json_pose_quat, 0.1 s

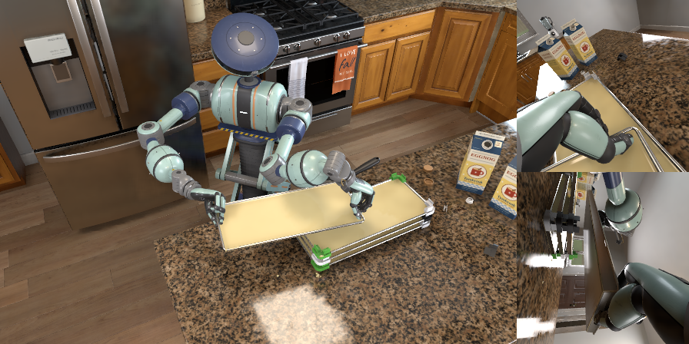R 701 155 143, 76 56 -33, -40 81 44, 0, tips 15 39 125, 17 50 125, 6 45 63, -10 43 55. L 495 569 133, 15 4 -99, 61 -79 6, 0, tips 51 -28 119, 20 -42 116, 5 -43 113, -11 -43 112. Camera 1495 622 1168, -69 -28 -67, -36 93 -2
{"right": {"position": [0.701, 0.155, 0.143], "rotation": [0.491, -0.060, 0.813, 0.306], "gripper": 0.000, "thumb": [0.015, 0.039, 0.125], "index": [0.017, 0.050, 0.125], "middle": [0.006, 0.045, 0.063], "ring": [-0.010, 0.043, 0.055]}, "left": {"position": [0.495, 0.569, 0.133], "rotation": [0.005, 0.944, 0.322, 0.077], "gripper": 0.000, "thumb": [0.051, -0.028, 0.119], "index": [0.020, -0.042, 0.116], "middle": [0.005, -0.043, 0.113], "ring": [-0.011, -0.043, 0.112]}}

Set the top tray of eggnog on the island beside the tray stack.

{"right": {"position": [0.702, 0.147, 0.147], "rotation": [0.493, -0.053, 0.814, 0.302], "thumb": [0.019, 0.071, 0.110], "index": [0.023, 0.021, 0.110]}, "left": {"position": [0.500, 0.560, 0.138], "rotation": [0.005, 0.943, 0.324, 0.077], "thumb": [0.051, -0.036, 0.117], "index": [0.019, -0.037, 0.112], "middle": [0.005, -0.038, 0.108], "ring": [-0.010, -0.040, 0.109]}}
